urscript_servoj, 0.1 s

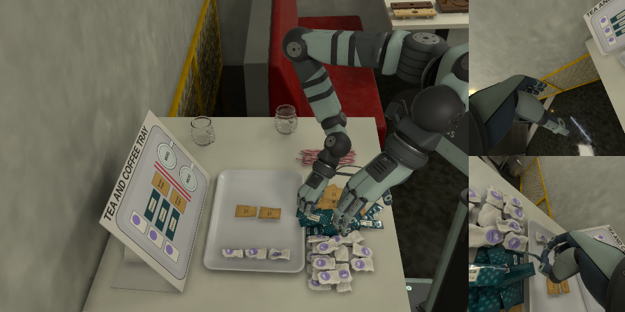R joints 94 51 10 131 -47 45 -108, 364 -211 66, 18 1 -98, 90 39 17, 0, tips 13 34 90, 18 40 91, 5 38 54, -8 36 48. L joints 163 21 48 114 52 -20 -3, 471 116 457, 0 0 -100, -100 0 0, 81, tips 13 10 103, 18 -89 104, 3 -89 105, -11 -90 102. Torso joints 841. Base. Camera 842 529 1065, -27 -70 -66, -91 42 -7
servoj([1.6443, 0.8866, 0.1667, 2.2840, -0.8140, 0.7779, -1.8909]) # right
rq_move(255) # right
set_thumb([0.013, 0.034, 0.090]) # right
set_index([0.018, 0.040, 0.091]) # right
set_middle([0.005, 0.038, 0.054]) # right
set_ring([-0.008, 0.036, 0.048]) # right
servoj([2.8381, 0.3671, 0.8355, 1.9814, 0.9129, -0.3493, -0.0567]) # left
rq_move(0) # left
set_thumb([0.013, 0.010, 0.103]) # left
set_index([0.018, -0.089, 0.104]) # left
set_middle([0.003, -0.089, 0.105]) # left
set_ring([-0.011, -0.090, 0.102]) # left
set_torso([0.841])
set_base([0.000, 0.000, 0.0000])

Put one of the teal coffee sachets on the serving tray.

servoj([1.5870, 0.8830, 0.2357, 2.2399, -0.8729, 0.8772, -1.8367]) # right
set_thumb([0.015, 0.038, 0.088]) # right
set_index([0.017, 0.036, 0.088]) # right
set_middle([0.005, 0.037, 0.054]) # right
set_ring([-0.008, 0.035, 0.049]) # right
set_base([0.000, 0.000, -0.0001])
